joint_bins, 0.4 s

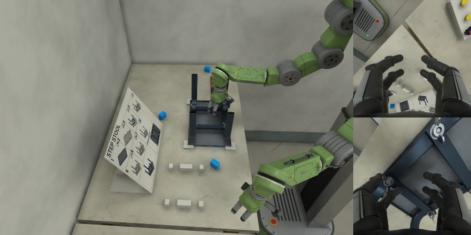R joints -2 1 41 55 138 121 94, 531 -183 917, 0 0 -100, 68 73 -1, 84, tips 18 -69 146, 18 31 147, -18 31 147, -18 -31 147. L joints 33 -8 57 62 61 -136 -111, 468 403 1003, 13 -11 -99, 67 74 0, 37, tips 18 26 146, 18 -27 146, -18 -26 146, -18 27 146. Torso joints 848. Base. Camera 645 819 1874, 8 -70 -71, -100 -7 -4

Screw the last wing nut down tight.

131 117 140 135 121 140 118 130 128 137 128 128 123 128 128 123 128 128 133 128 128 128 128 128 128 128 128 75 128 128 128 128 128 128 128 128 128 128 128 128 128 128 128 128
